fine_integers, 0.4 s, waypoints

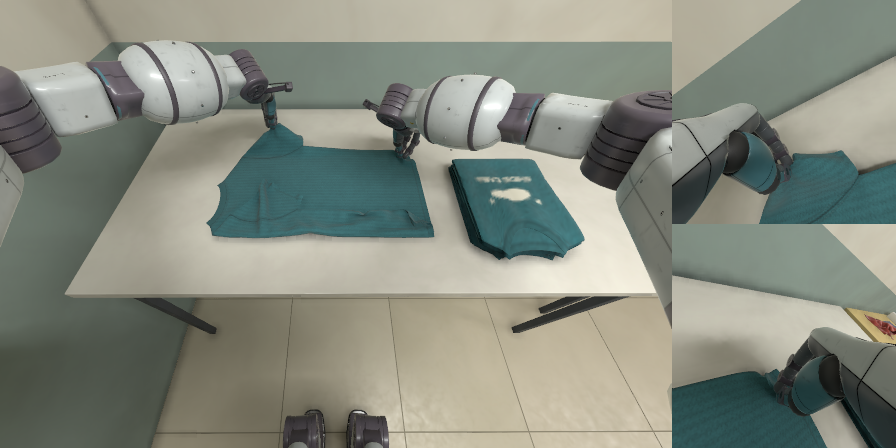R 876 -226 849, 0 0 -100, 65 -76 0, 0, tips 21 55 152, 30 66 155, 6 62 153. L 953 220 908, 3 0 -100, -98 -17 -3, 0, tips 21 -55 151, 29 -70 154, 6 -67 153. Base. Head 0 56. Camera 183 0 1438, 56 0 -83, 0 -100 0
87618,-22555,84911,-29434,-10954,75,0,2084,5457,15201,3043,6553,15457,624,6187,15288,95269,22018,90777,-23885,20088,-327,0,2147,-5497,15094,2882,-7032,15447,587,-6699,15318,0,0,0,16,9807

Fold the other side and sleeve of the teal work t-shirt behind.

87619,-22553,84913,-29434,-10954,75,0,2431,7646,14254,2881,4965,14758,595,5667,15030,95267,22018,90779,-23886,20087,-325,0,2443,-7289,14300,2872,-5352,14758,595,-6158,15006,15,0,0,37,9792
